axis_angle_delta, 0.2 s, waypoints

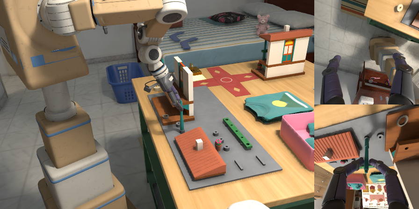R 375 -327 911, 34 -26 -90, 60 80 0, 11, tips 0 -14 146, 0 13 147. L 358 309 1109, 0 0 -100, 0 -100 0, 126, tips 0 75 146, 0 -74 147. Base. Camera -229 -1121 1457, 47 75 -47, 82 -56 -7

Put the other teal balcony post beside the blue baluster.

right position: 0.0 0.0 0.0; gripper: 0.0; thumb: 0.0 0.6 0.0; index: 0.0 -0.7 0.0
left position: 0.0 0.0 0.0; rotation: 0.37 -0.93 0.04 0.1
base: 0.0 0.0 0.0
